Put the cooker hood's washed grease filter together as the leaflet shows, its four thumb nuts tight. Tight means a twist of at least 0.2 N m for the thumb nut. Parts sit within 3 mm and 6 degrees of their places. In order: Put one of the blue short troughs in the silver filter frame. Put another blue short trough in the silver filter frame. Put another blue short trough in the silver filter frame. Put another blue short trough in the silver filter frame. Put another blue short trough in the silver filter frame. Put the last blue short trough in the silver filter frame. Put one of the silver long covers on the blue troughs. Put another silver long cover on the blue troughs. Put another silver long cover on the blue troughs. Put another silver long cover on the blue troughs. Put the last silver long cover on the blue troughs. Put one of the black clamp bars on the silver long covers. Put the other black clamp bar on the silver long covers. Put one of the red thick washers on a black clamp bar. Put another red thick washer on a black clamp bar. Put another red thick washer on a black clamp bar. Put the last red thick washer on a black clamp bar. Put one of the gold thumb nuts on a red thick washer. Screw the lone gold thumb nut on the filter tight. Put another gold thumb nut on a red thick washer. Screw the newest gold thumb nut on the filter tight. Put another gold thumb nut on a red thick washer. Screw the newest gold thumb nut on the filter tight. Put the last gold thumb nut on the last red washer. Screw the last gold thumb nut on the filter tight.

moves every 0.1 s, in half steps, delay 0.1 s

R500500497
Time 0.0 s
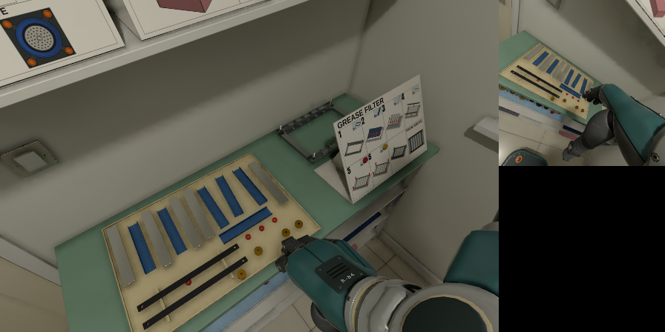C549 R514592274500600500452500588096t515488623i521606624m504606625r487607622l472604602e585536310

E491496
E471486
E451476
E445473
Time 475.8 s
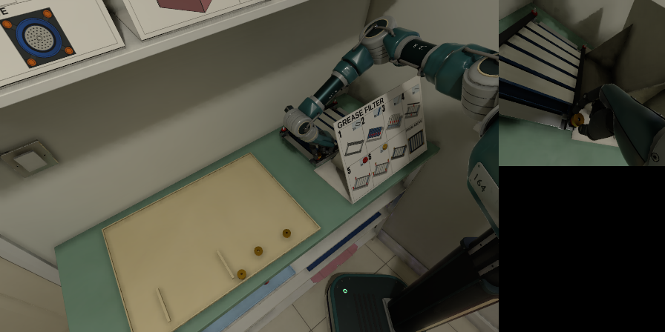C549 R551680421500600500594500534004t502533624i527559625m507545569r490542561l478541556e586586439

Rt512507498i494494497
Rt512508498i494493498
Rt511509497i494492497
Rt510510497i495491497
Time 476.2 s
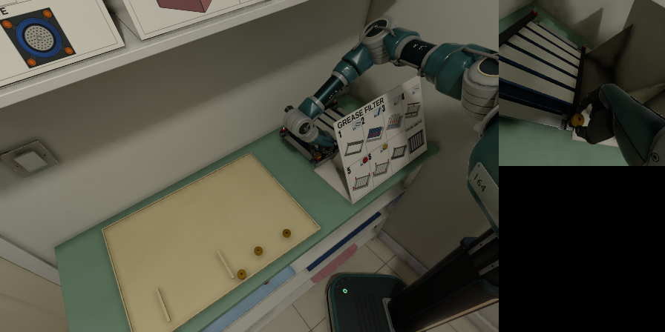C549 R551680421500600500594500534010t508529625i520563626m507545569r490542561l478541556e586586439

Rt509511497
Rt504499500i499502500
Rt502496500i500505500
Rt499496500i501504500
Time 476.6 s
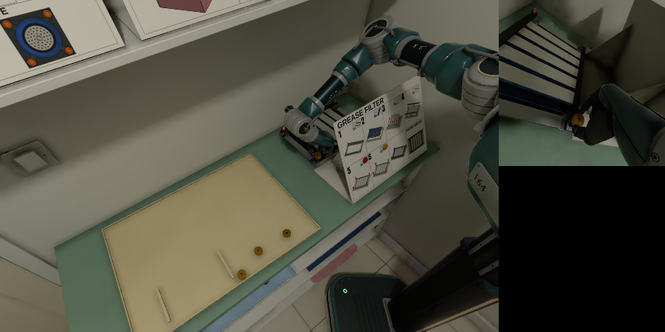C549 R551680421500600500594500534013t515527624i515566625m507545569r490542561l478541556e586586439

Rt493499500i506502500
Rt488503500i512497500
Rt486507500i514494500
Rt490508500i509492500
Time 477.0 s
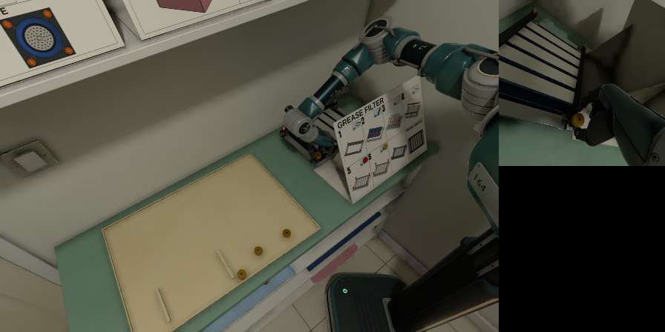C549 R551680421500600500594500534014t506526625i525567626m507545569r490542561l478541556e586586439

Rt498509499i502492499
Rt505510499i496490498
Rt508510499i494490497
Rt509507500i495493498
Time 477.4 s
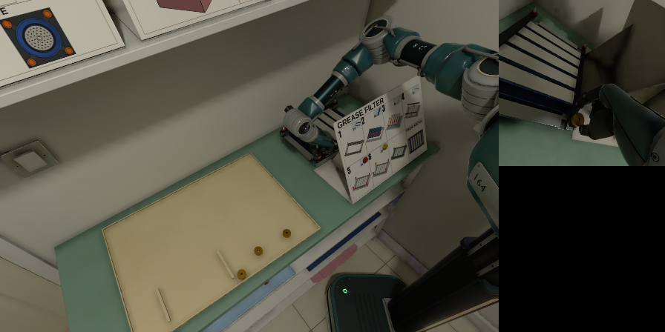C549 R551680421500600500594500534002t501534624i529558625m507545569r490542561l478541556e586586439

hold
Rt509506499i495494498
Rt511506498i495494497
Rt512506498i494494497
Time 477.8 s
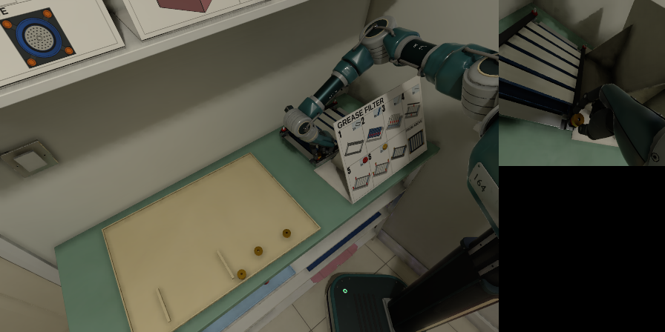C549 R551680421500600500594500534004t503533625i526560626m507545569r490542561l478541556e587586439

R502500498t512507498i494494497
Rt512509497i494493497
Rt511510497i495492497
Ri496491497
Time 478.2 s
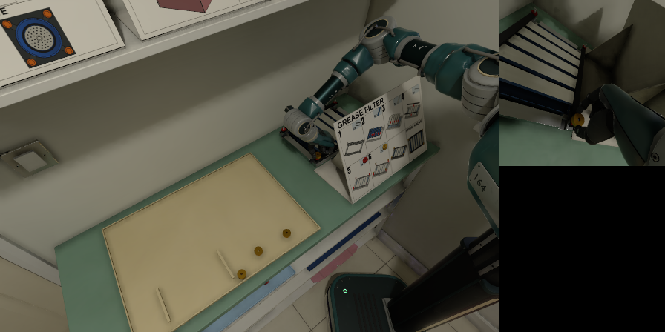C549 R551680421500600500594500534010t510529624i519564625m507545569r490542561l478541556e586586439

Rt504500500i497501500
Rt503497500i499504500
Rt501496500i500504500
Rt496498500i504502500
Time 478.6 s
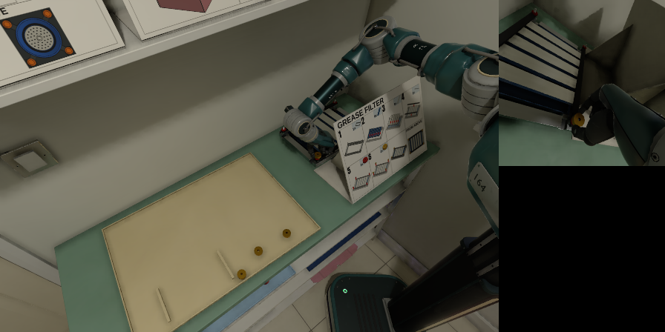C549 R551681422500600500594500534015t515526625i515567625m507545569r490542561l478541556e586586439

Rt489501500i510499500
Rt485506500i514495500
Rt487508500i512493500
Rt495508499i505492499
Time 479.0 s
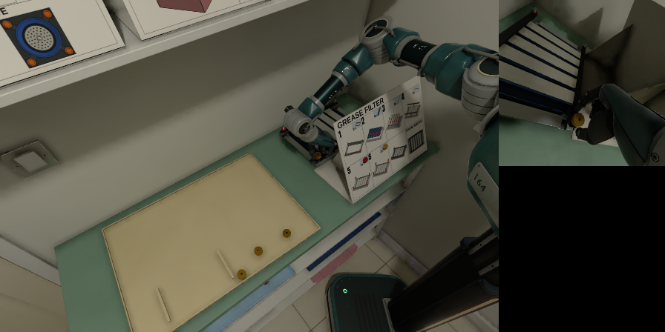C549 R551680421500600500594500534012t503528625i528565626m507545569r490542561l478541556e586586439

Rt503509499i498491498
Rt508510499i494490498
Rt510507500
hold
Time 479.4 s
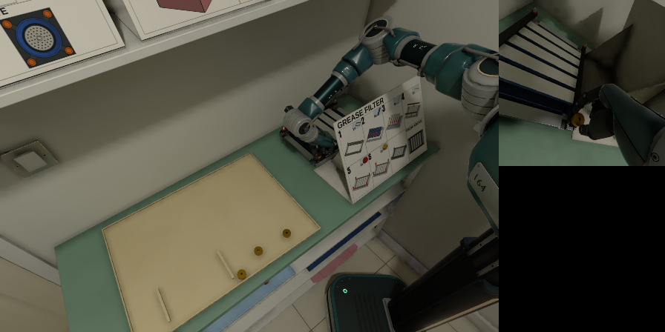C549 R551680421500600500594500534003t501534624i528558625m507545569r490542561l478541556e586586439

Rt509507499i495494498
Rt510507498i495494497
Rt511507498i494494497
Rt512507498i494494497
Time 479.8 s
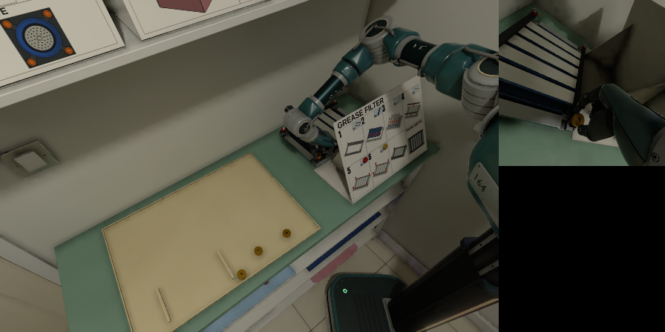C549 R551680422500600500594500534006t503531624i526560626m507545569r490542561l478541556e586586439

Rt512508498i493493497
Rt511510497i494492497
Rt509511497i496491497
Rt504501499i497500499
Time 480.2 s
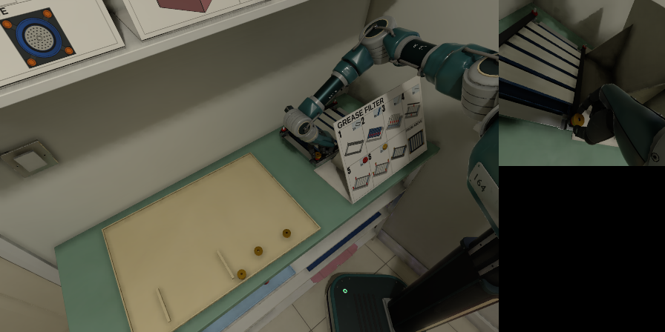C549 R551681421500600500594500534011t512528625i517564625m507545569r490542561l478541556e586586439

Rt502498500i499503500
Rt501496500i500504500
Rt499498500i503503500
Rt493500500i508501500
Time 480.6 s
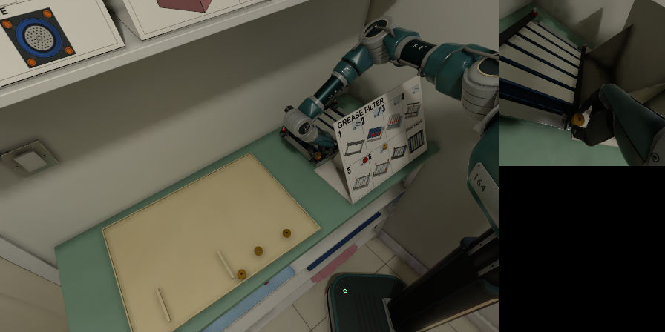C549 R551681421500600500594500534016t515525625i516567625m507545569r490542561l478541556e586586439

Rt487504500i513497500
Rt486507500i513493500
Rt491508500i508492500
Rt499509499i500492499
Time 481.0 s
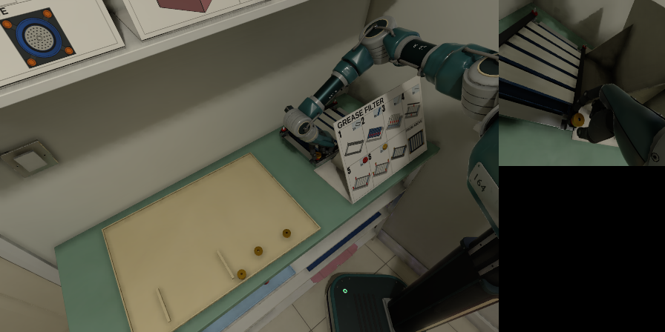C549 R551680421500600500594500534010t501529625i530564625m507545569r490542561l478541556e586586439

Rt506510499i495490498
Rt509510498i494490497
Rt509506499i496494498
Rt509506499i495494498
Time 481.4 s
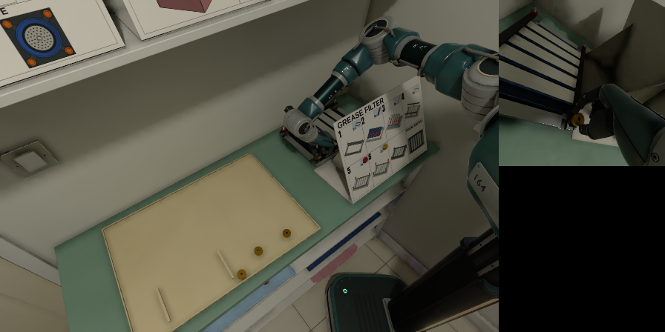C549 R551681421500600500594500534001t501534624i528557625m507545569r490542561l478541556e586586439

Rt510506499i495495498
Rt510506499i494495498
Rt511507498i494495497
Rt511508498i494494497
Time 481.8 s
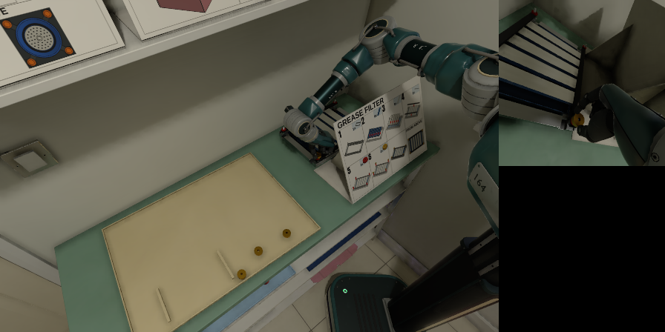C549 R551680421500600500594500534007t505531624i524561626m507545569r490542561l478541556e586586439

Rt511509497i495493497
Rt510510497i496492497
hold
Rt503499500i498502500
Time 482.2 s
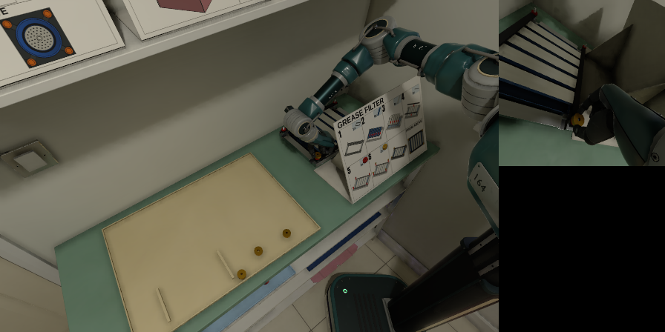C549 R551681421500600500594500534010t513529624i517563625m507545569r490542561l478541556e586586439

Rt502496500i499505500
Rt500496500i500505500
Rt495498500i505502500
Rt489502500i511498500
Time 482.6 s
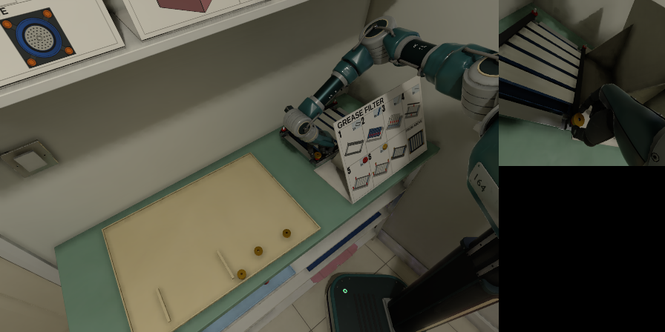C549 R551681422500600500594500534016t515525624i516568625m507545569r490542561l478541556e586586439

Rt485506500i514494500
Rt489508500i511493500
Rt496508499i504492499
Rt504510499i497491498
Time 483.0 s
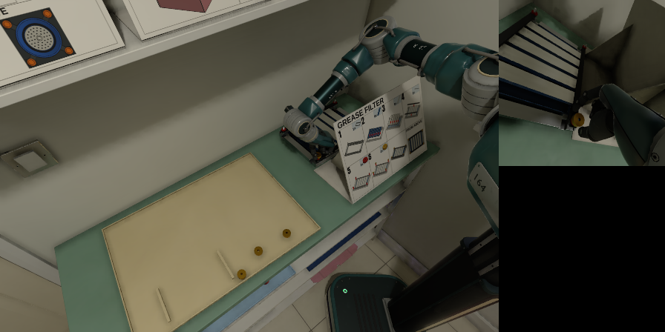C549 R551680421500600500594500534008t500531625i531562625m507545569r490542561l478541556e586586439

Rt508510499i494490498
Rt509507500
Ri496494498
Rt509506499i495495498
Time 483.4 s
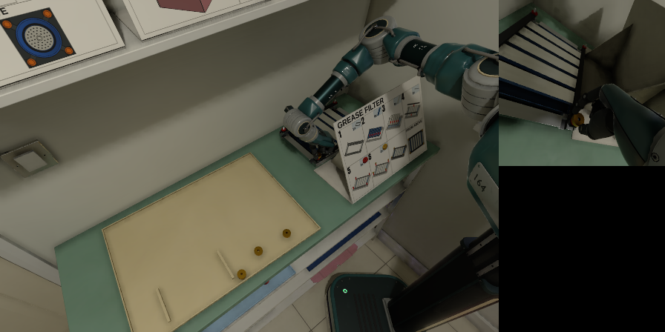C549 R551680421500600500594500534002t502534624i528557625m507545569r490542561l478541556e586586439

Rt510506498i494495497
Rt511506498i494495497
Rt512507498i494494497
Rt511508498i494493498
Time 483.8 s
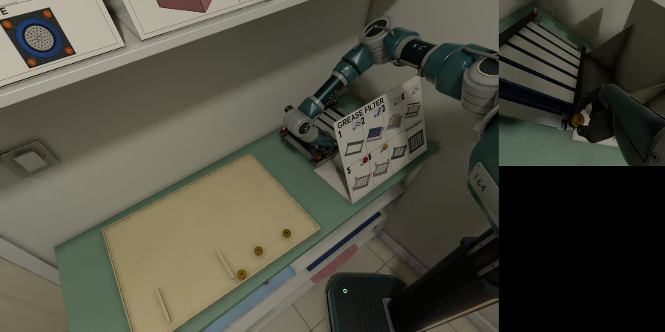C549 R551680422500600500594500534007t506531624i523561625m507545569r490542561l478541556e587586439

Rt511509497
Ri496492497
Rt504500500i497501500
Rt503497500i499504500
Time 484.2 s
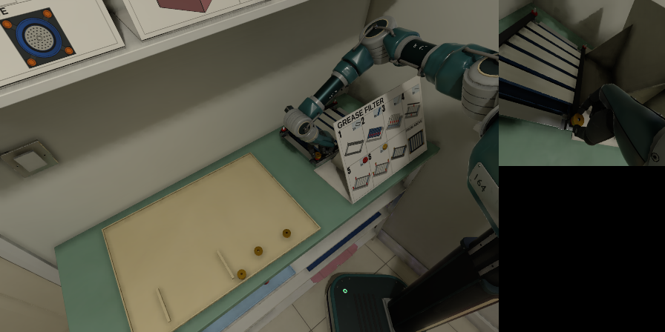C549 R551680421500600500594500534011t514528624i516564625m507545569r490542561l478541556e586586439

Rt501496500i500505500
Rt497497500i503503500
Rt491500500i509500500
Rt486505500i513496500
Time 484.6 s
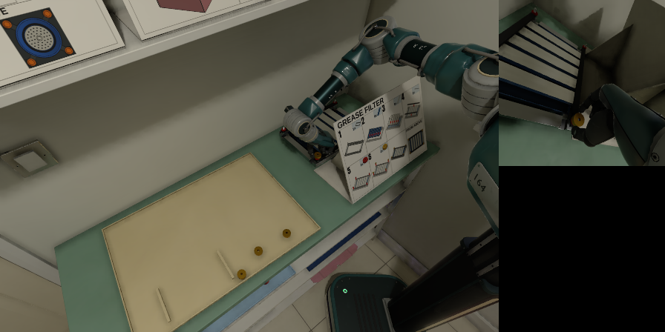C549 R551681421500600500594500534017t513524625i517568626m507545569r490542561l478541556e586586439

Rt487508500i513493500
Rt493508499i507492499
Rt501509499i499491498
Rt507510499i494490498
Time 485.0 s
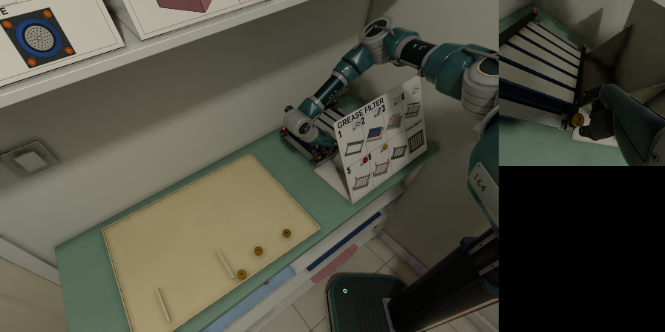C549 R551680421500600500594500534005t499532624i531561625m507545569r490542561l478541556e586586439

Rt508510499i494491498
Rt509506500i496494499
R502500498i496494498
Rt510506499i495494497
